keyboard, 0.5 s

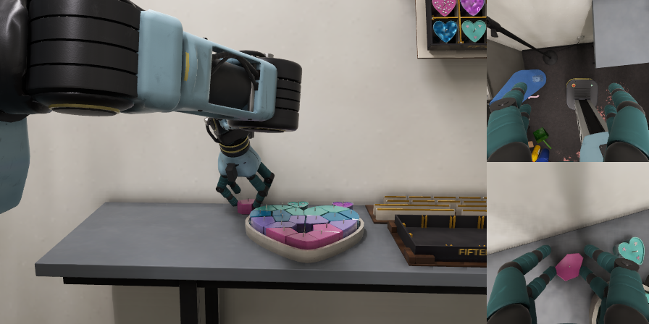R 6 311 1073, 17 87 47, 94 0 -35, 46, tips 19 -31 131, 19 31 131, -19 25 131, -19 -25 131. L -518 -17 790, 4 98 19, 98 0 -19, 112, tips 19 66 131, 19 -66 131, -19 -66 131, -19 66 131. Base. Camera 1197, 0 22 98, 100 1 0

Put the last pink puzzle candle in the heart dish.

R> d1 r35 s1 e1
